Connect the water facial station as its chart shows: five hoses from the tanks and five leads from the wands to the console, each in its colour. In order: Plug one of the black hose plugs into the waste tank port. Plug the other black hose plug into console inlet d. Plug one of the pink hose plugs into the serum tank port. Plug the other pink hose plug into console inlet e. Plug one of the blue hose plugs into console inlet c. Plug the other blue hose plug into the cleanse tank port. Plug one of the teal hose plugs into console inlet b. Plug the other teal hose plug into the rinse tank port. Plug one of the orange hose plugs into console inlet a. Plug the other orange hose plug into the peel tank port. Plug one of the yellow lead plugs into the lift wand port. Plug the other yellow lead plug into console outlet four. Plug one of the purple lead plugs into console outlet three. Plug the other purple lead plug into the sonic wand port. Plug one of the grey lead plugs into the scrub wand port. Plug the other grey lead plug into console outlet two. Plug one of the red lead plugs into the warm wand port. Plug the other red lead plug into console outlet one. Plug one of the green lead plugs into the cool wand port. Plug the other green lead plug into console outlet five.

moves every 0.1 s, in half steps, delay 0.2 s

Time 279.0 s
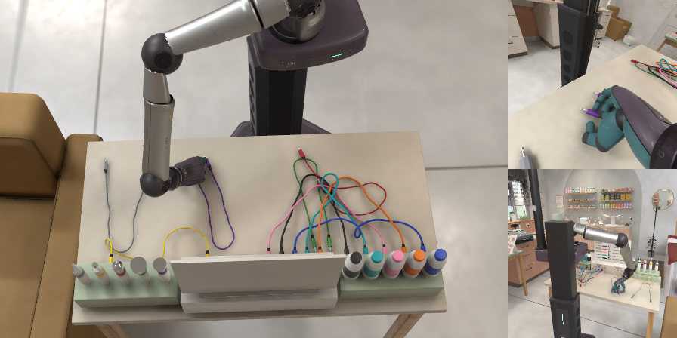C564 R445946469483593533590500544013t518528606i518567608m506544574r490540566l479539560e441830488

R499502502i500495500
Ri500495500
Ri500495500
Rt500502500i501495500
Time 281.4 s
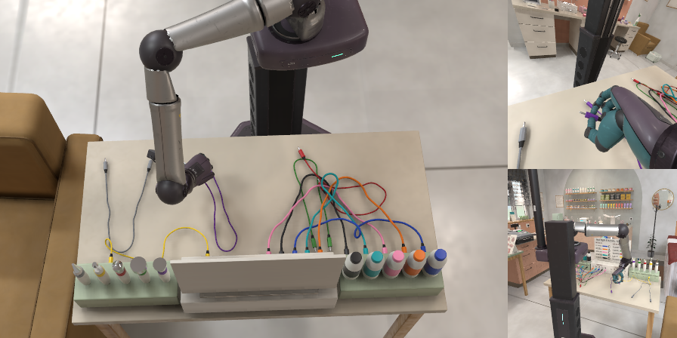C564 R450928459475593527569498572000t518535606i519556608m506545563r490542556l478542551e443815478

R527460461505430498500
R527464461507430498500
R525470458506430500500
R524476457506430500500
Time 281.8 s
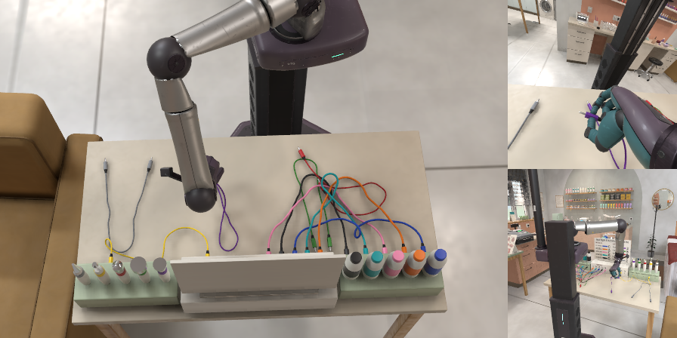C564 R454921452467593518534494594000t518535606i519556608m506545563r490542556l478542551e450808468

R522482455506430502500e545484452
R523490453506430502500
R522496450506430502500
R522502450506430502500
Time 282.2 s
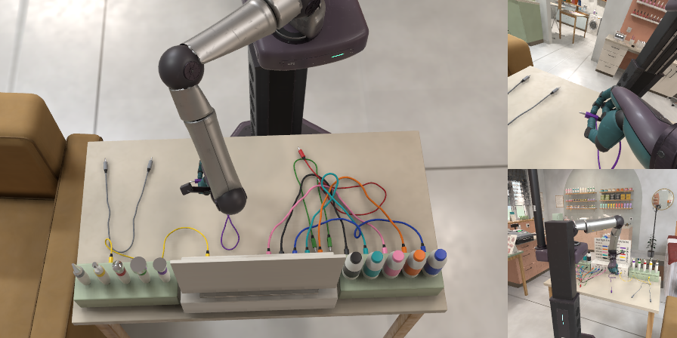C564 R458917444462592506492490599000t518535606i519556608m506545563r490542556l478542551e457803459

R522508450506430502500
R522514449505430504500
R521520448503430503500
R519526445502430505500t502511494i501489494r500501500e544512467
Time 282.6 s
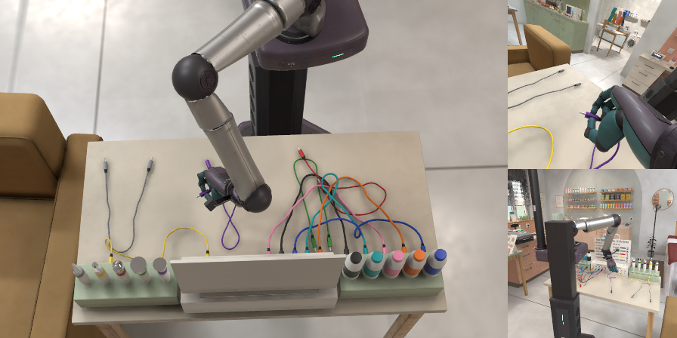C564 R461917434461592493453487587000t518535606i519556608m506545563r490542556l478542551e465802452

R519530445502430505500t502514492i502487492e537516473
R519532445502430505500t503516491i502486491
R518534443502430505500t503518489i502484489
R518536443502430505500t503519488i504483488
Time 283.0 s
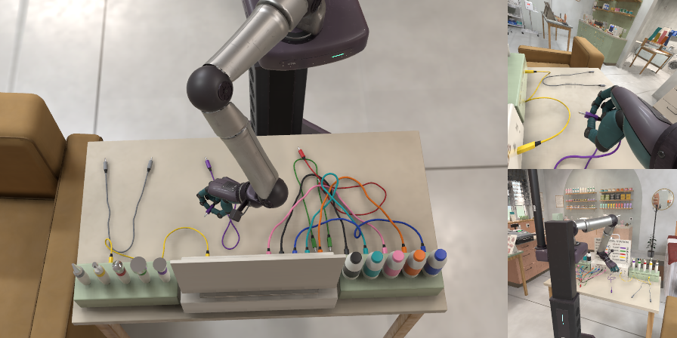C564 R465921424465591480422483560000t518535606i520555608m506545563r490543556l478542551e473803446

R517538440502432505500t502520488i504482488
R516542442501440504500
R513546445499452504500
R509546452499466504500
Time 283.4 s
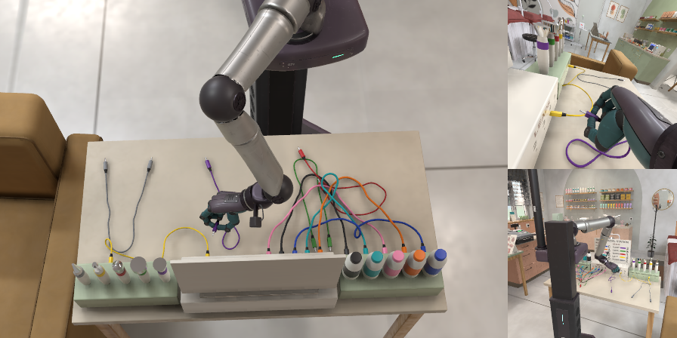C564 R468928413473591468405480523000t519536606i519555607m506545563r490543556l478542551e480807442

R506542460
R504532472
R502518484498496499500t503518489i504483488
R499506496t502513492i503487491m500500499r500501499
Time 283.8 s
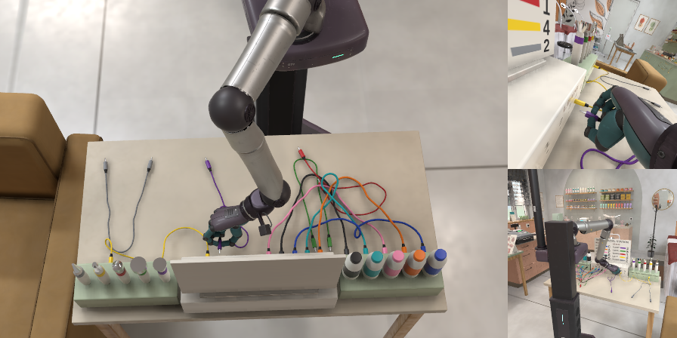C564 R470935404479591463402478500000t518536606i519556608m506545563r490543556l478542551e484813439

Rt501509495i502491495l500501499
Rt501508496
hold
Rl501499500
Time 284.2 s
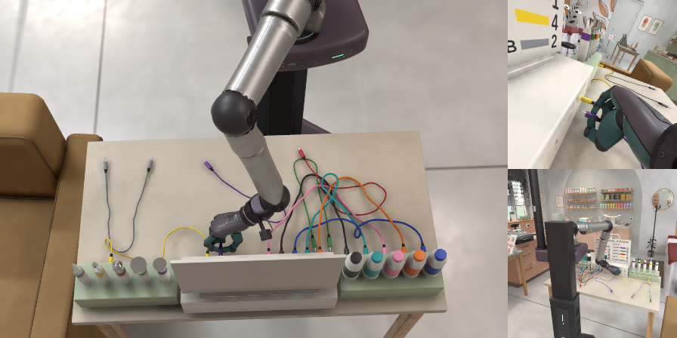C564 R471938402480590462402478499000t519535606i519556608m506545562r490544555l478542551e485816439

hold
hold
R499498502
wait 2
R498498499506504500500
R499496496511506500500
R501496492511504500500
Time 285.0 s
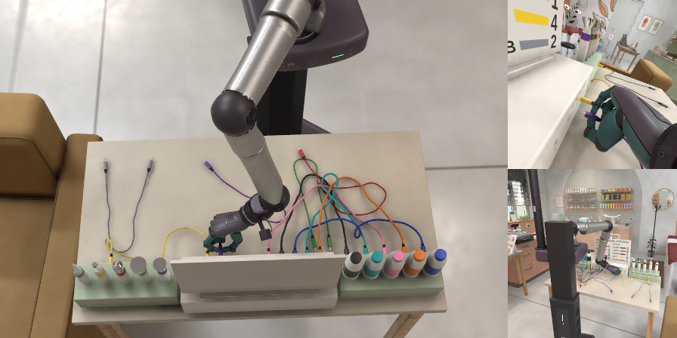C564 R470938402480590462402478499000t519535606i520556608m506545562r490544555l478542550e485815439

R501496492506502500500
R501498492
R500498489
R501498490
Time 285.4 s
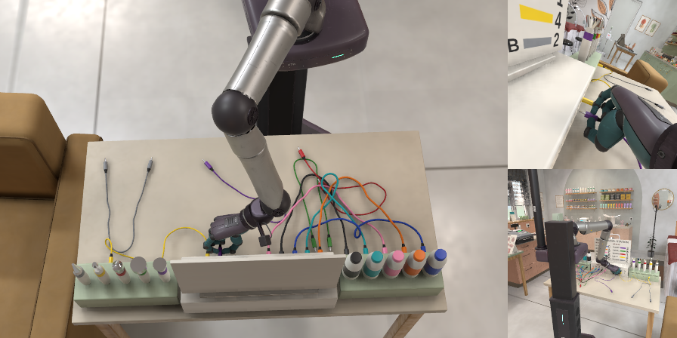C564 R470938401479592468402478500000t519535606i520556608m506545562r490544555l478542550e485815439

R501498492
hold
Rt502510495m500500501l500500501
Rt502513493i502489493
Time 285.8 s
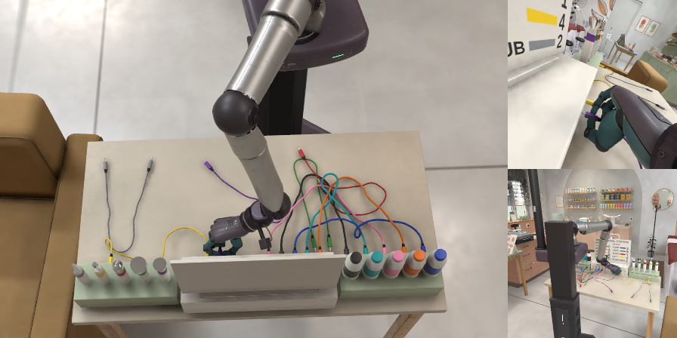C564 R470937399479592468402478500000t518535606i520556608m506545562r490544555l478542550e486815439

Rt502515492i502487492
Rt503517490i504485490
Rt503518489i504484489r500499500
R499498497t503520487i504482487
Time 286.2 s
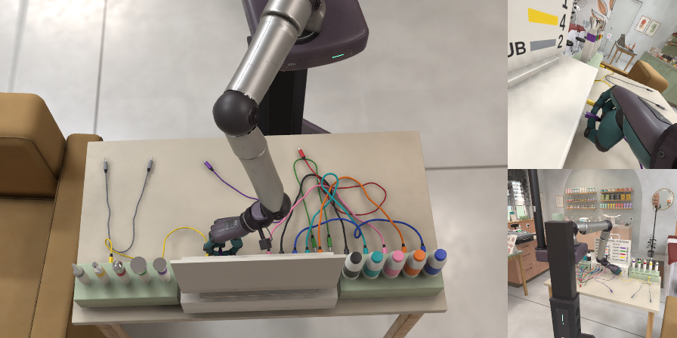C564 R470938399479592468402478500000t518535606i519555608m506545563r490544555l478542551e486815438

R498498493
R499498491
R500496487
R500498487
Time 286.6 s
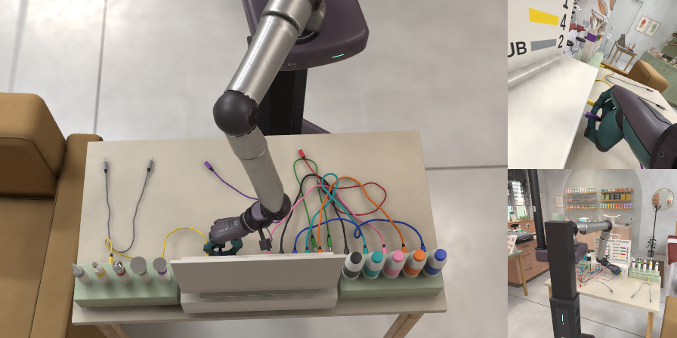C564 R470938398479592468402478500000t518535606i519555607m506545563r490543556l478542551e486815438

R500496487
R501496485
R502496484
R502496482
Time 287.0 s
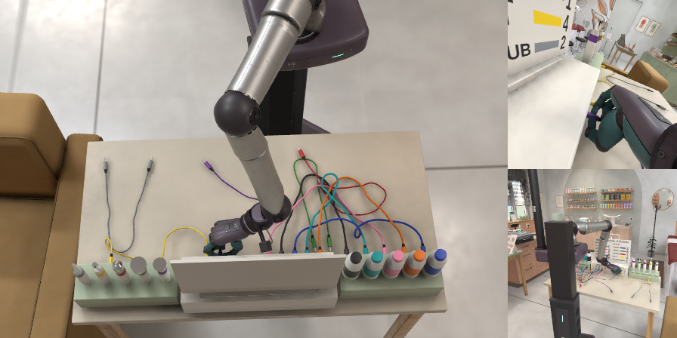C564 R471938397479592468402478500000t517536605i519556607m506545563r490543556l478542551e486815438

R503496480
R502498482
hold
R502496488
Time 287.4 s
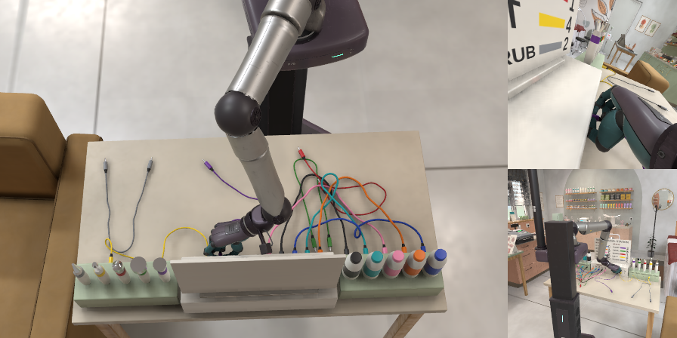C564 R471937396479592468402478500000t517536605i519556607m506545563r490543556l478542551e487816438

R500498494
R498498499
R498498506
R497498508
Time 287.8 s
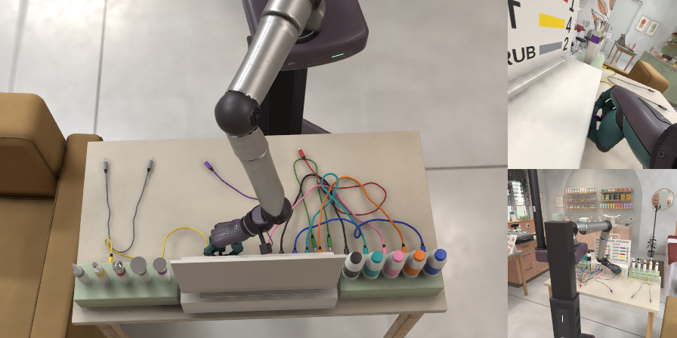C564 R471937396479592468402478500000t517536605i519556607m506545563r490543556l478542551e487816438

hold
hold
Rt503516491i503485490m500500499r500501500
Rt503511494i502489493r500501499l500501499
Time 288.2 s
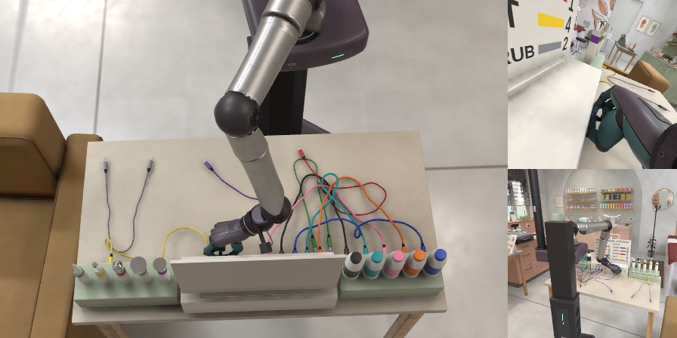C564 R471937396479592468402478500000t518536606i519556607m506545562r490543556l478542551e487815438

Rt502508496i501492496
Rt502507497i501493497
Rt500503499i500498499r500500501l500499501
Rt499500500i500501500
Rt499497500i499503500
Rt500495500i500505499
Rt499491501i499510499m500499505r500498504l501498502
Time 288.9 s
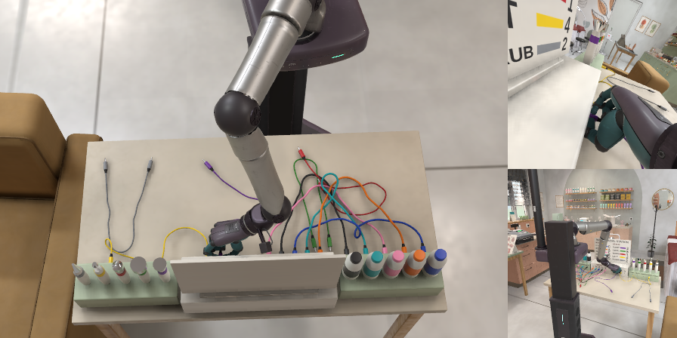C564 R471937396479592468402478500002t519534606i519556608m507545562r490544556l477542551e486815438

Rt499494501i498511500m500499506r500499504l501499503
Rt499499500i498510501m500500506r500499504l501499505
R501496503m500500506l501499504
R504482508m500500506r500497504l500500502
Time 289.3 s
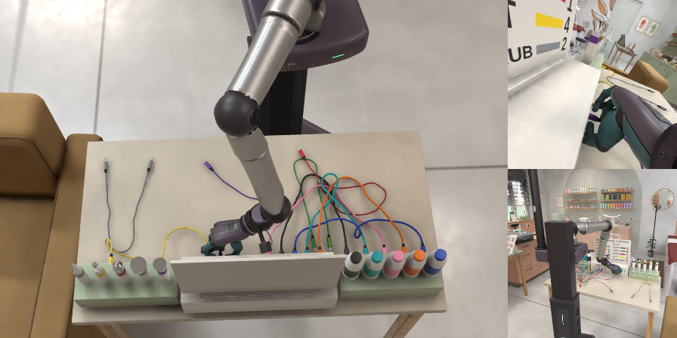C564 R470937397479592468402478500014t518526607i518566607m507544566r490542559l478540553e486815438

R505462515499500497500i499501501r500498504l500500502
R503444535499504491500i500497501m500500502l501499502e469442515
R499438557499512485500i500496500r500500502l501499503
R495446573498530482500
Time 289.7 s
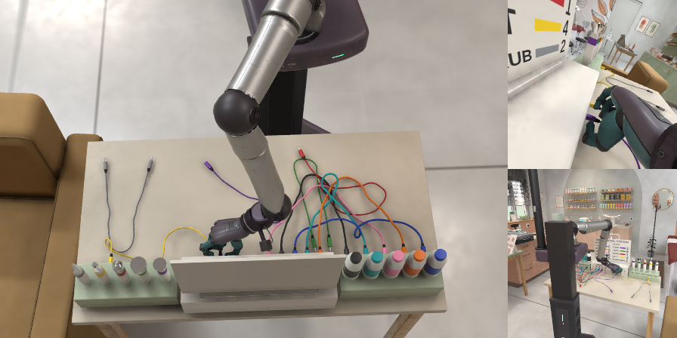C564 R471935397479592468402478500015t517527607i517571608m507544573r490540564l478540557e486812438

R498460578496550486500
R499470574497564490500i500499500
R499478568498570495500
R500482566497572497500
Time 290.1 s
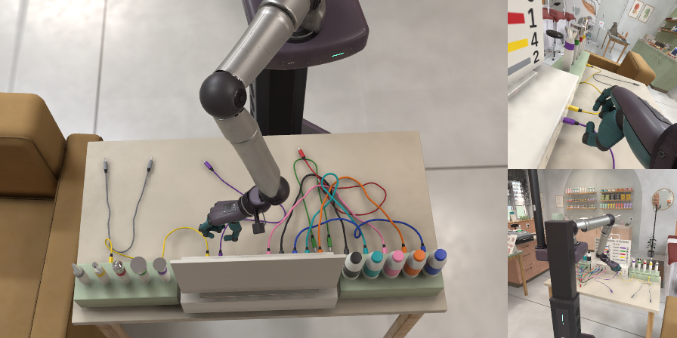C564 R470926408483593469402487515013t517527607i517567608m507544574r490540566l479539560e479802442

R501484564497572497500
R501486564497572497500e467512520
R499490563497574497500
R499496563496574499500
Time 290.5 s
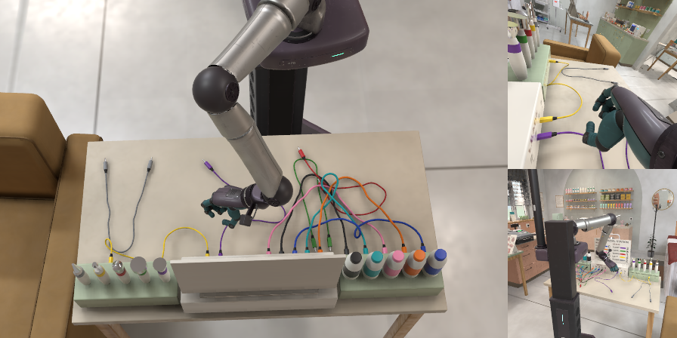C564 R470922420474593476416491554013t517528607i517566608m507544574r490540566l479539560e475801445

R499498561496572499500
R501502562498572499500
R499506561496572499500
R499510561496572499500
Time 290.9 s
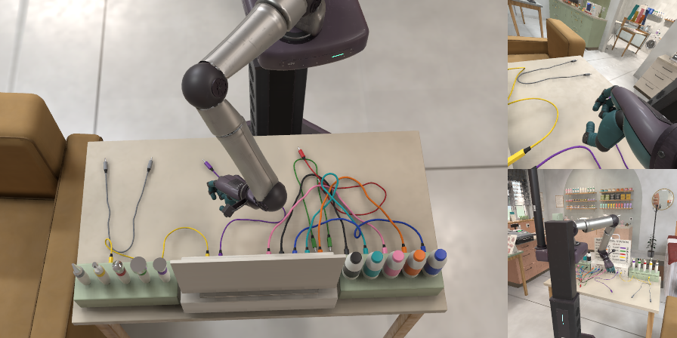C564 R469921431467593487447493584013t517528607i517566608m507544574r490540566l479539560e469803449

R497514563496572501500
R497518563497572501500
R497520563497572501500
R499524561496572501500e449528554
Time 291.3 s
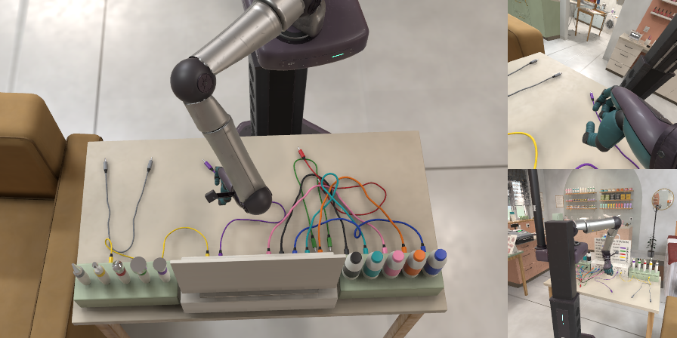C564 R469923441464593499487496599013t517528607i517566608m507544574r490540566l479539560e462806454

R499526561495572502500e447528560
R498528561497572503500
R498528561497570503500
R496526558497568501500
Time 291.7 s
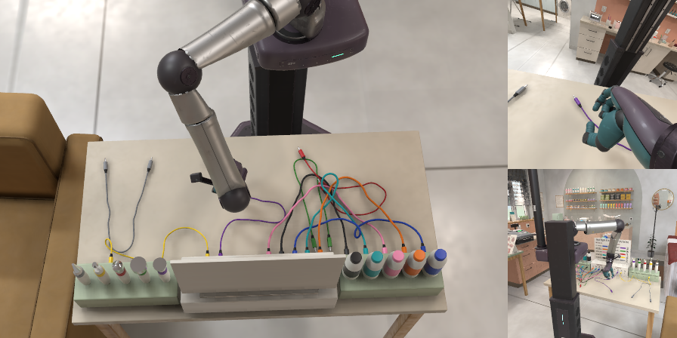C564 R469926451465593511524497597013t517528607i517566608m507544574r490540566l479539560e454811463

R498526554497562501500
R499520544499550502500
R499516532499536502500
R500508519
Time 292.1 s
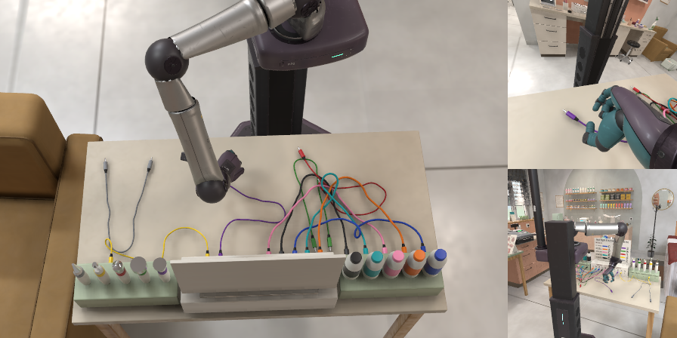C564 R468932463472593524565500576013t517528607i517566608m507544574r490540566l479539560e446815474

hold
hold
hold
R492506506495500496500
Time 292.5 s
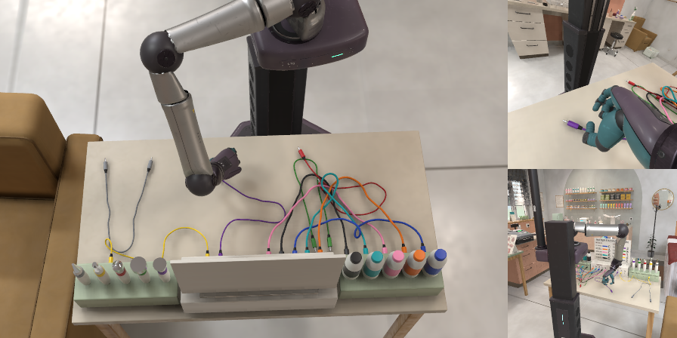C564 R468934467475593528576501565013t517528607i517566608m507544574r490540566l479539560e443816479

R481516512490502492500
R465530520485502488500
R458538523481502487500
R464544519483502488500
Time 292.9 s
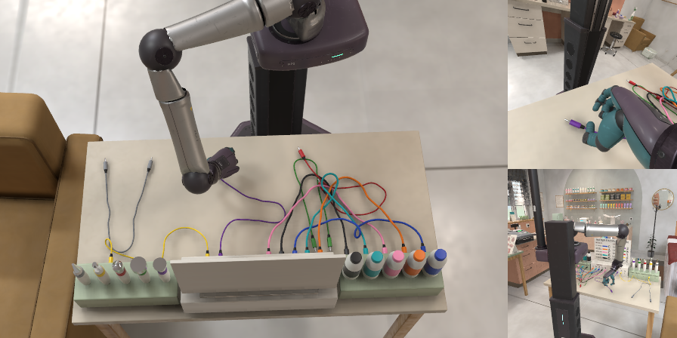C564 R466935468478594526577500564013t517528607i517566608m507544574r490540566l479539560e442816481

R478544514488502492500
R491538507
R497528503
R499516502
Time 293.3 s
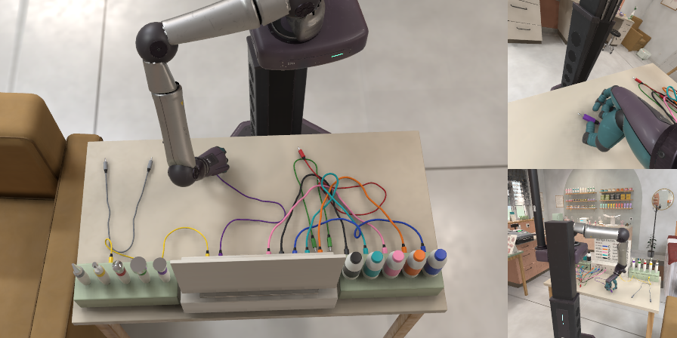C564 R461943470485597518578501563013t517528607i517566608m507544574r490540566l479539560e439821490

hold
R502502501
hold
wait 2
Rt500504500i501495500
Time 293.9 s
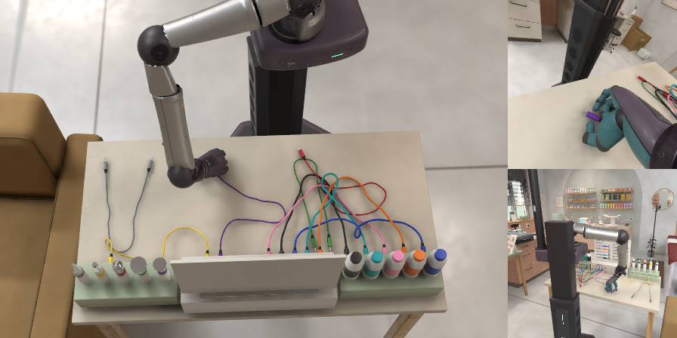C564 R460946470485597517578501563013t517528607i517566608m507544574r490540566l479539560e439824490

hold
Rt500504500i501495500
Ri500495500
Rt500502500i500495500
R501502503t500502500i500495500
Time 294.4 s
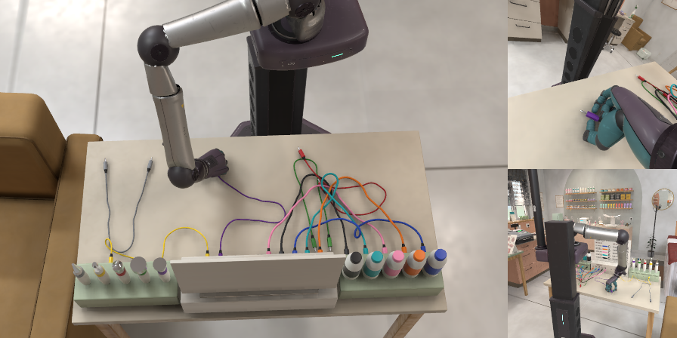C564 R460946470485597517578501563006t518531606i518561608m507544574r490540566l479539560e439824490

Rt500503500i501495500
Rt500502498i500497498
Rt501510494i502490493m500500498r500501498l500501498
Rt502518489i504484488m500500497r500500497l501500497
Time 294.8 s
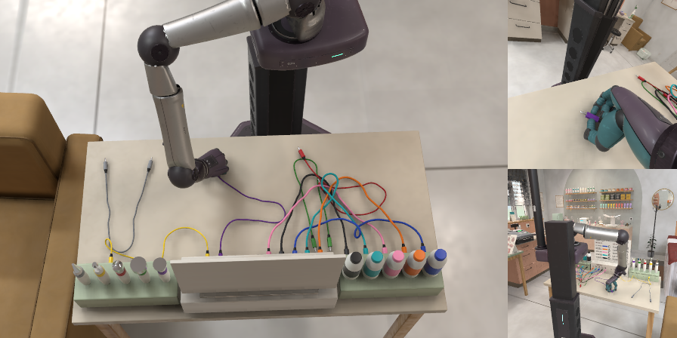C564 R460946470485597517578501563002t518533607i519556608m507544574r490540566l479539560e439824490

Rt503519489i504483488m500500497r500500497l501500497
Rt502516492i503485491m500500497r500500497l501500497
R502500501t501511496i502489495m500500497r500500497
Rt501508497i502491496m500500497r500500497l500500498
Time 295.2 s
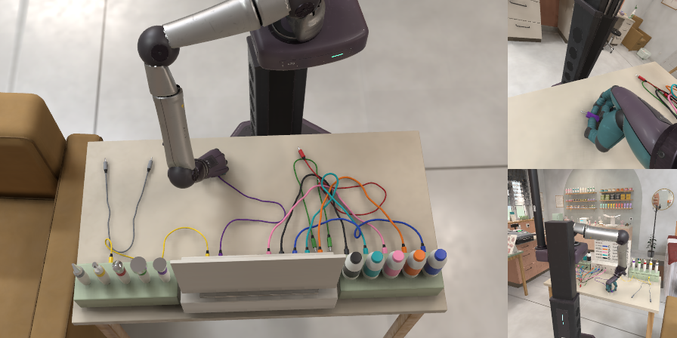C564 R460946470485597517578501563000t518535605i519555606m507544571r490540563l479539557e439824490

R502502501t501510495i501489494m500500497r500500497l500500498
Rt502513493i501487492m500500497l500500498
Rt502515492i499486491m500500497r500501498l500501498
Rt503517491i499484490m500500497
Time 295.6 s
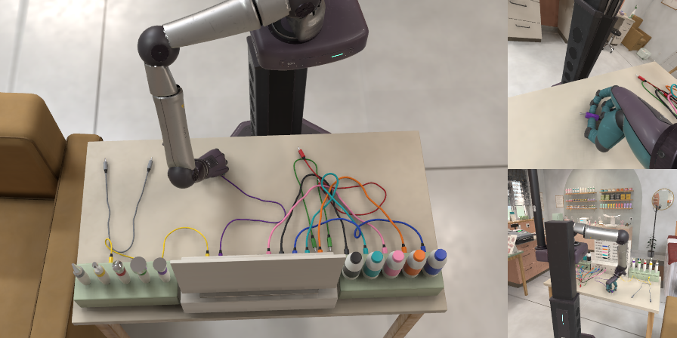C564 R460946470485597517578501563000t518535606i524555607m507544567r491540559l479539554e439824490

Rt503518489i502483488m500501498r499501499l500501499
Rt503519489i503482488r499501499l500501499
Rm500501499
Rr500501499l500501499
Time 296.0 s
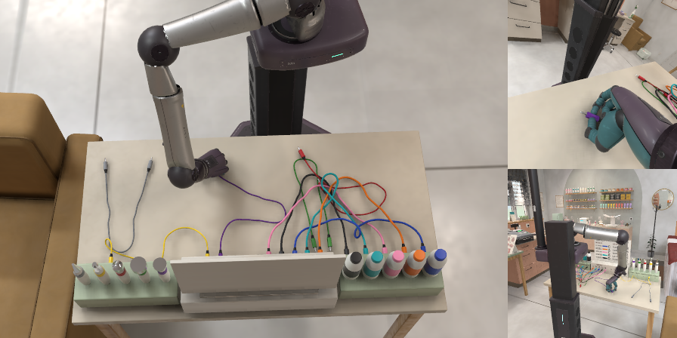C564 R460946470485597517578501563000t517535605i519555607m507545563r490541557l478541551e439824490

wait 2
R503484499r500501499
R500464494500498500500
R488436479500490500500t503518490i503483489
R477422464502480501500t503513493i502487492m500500499r500501499
R464426453502462501500t502509495i501491495l500501499
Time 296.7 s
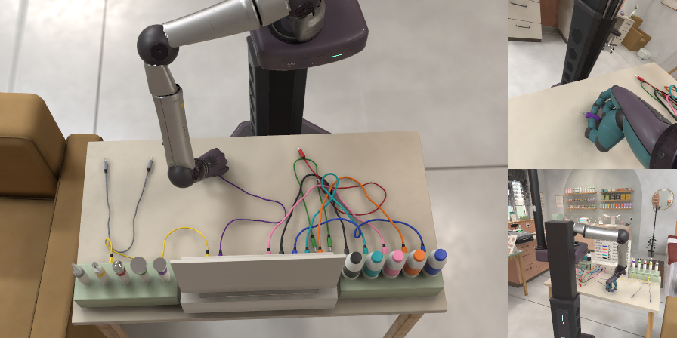C564 R460944470485597517577501563000t517535606i519555607m507545563r490542556l478542551e439823490

R455440448503446503500
R448452448502436505500
R445456446502432505500m500500501r499500501l500499501
R444458448502430505500t502508496i502491495
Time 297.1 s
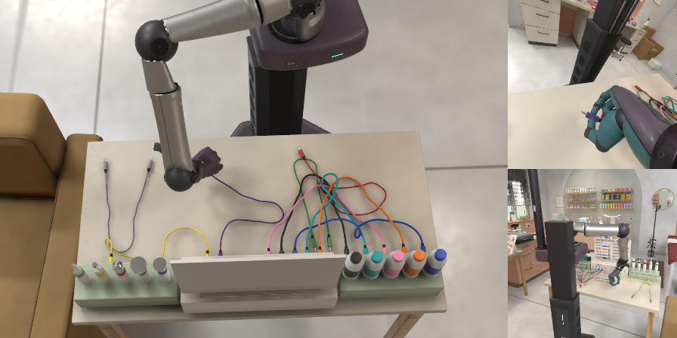C564 R455932463482597514564501577000t518535606i519555608m507545562r490543555l478543550e440813484

R446460449502430505500
R450464448502430505500t502511495i502490494l501500500
R455468448501430504500t501510495
R459474449500430506500t501509496i502491495
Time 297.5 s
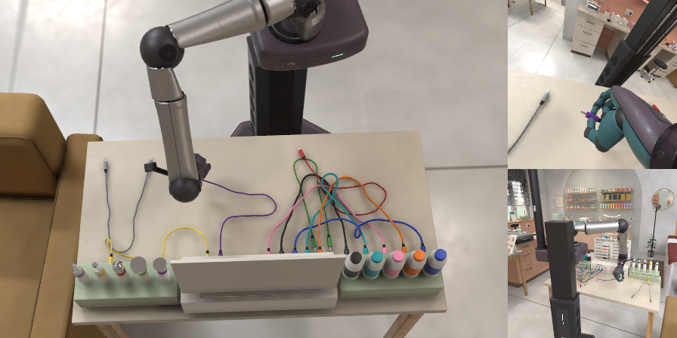C564 R444925453475597506528501596001t519535606i519555608m507545562r489543556l478542551e445807475

R463480449500430506500
R467486448498430506500t501510495i501490494e519476477
R474492446498430506500t502512494i501488493e515484482
R479496446498432506500t502514492i502487491
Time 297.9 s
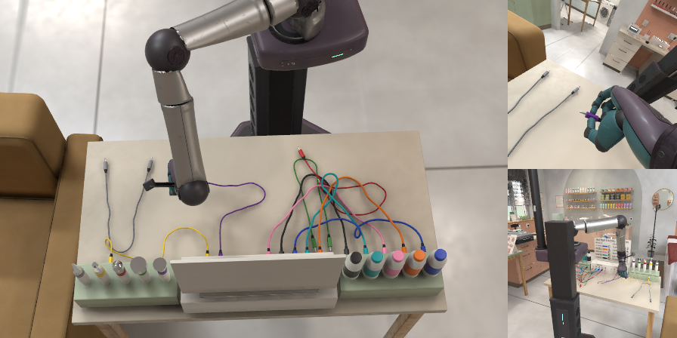C564 R437920443472596495486501599001t518535606i521555608m507545563r489543556l478542551e449802470

R486502444498430506500t502512493i503489493
R492508444496430505500t502514493i503487492
R499514442497430503500t502516491i503485490
R504518442497430503500t502518490i504484489
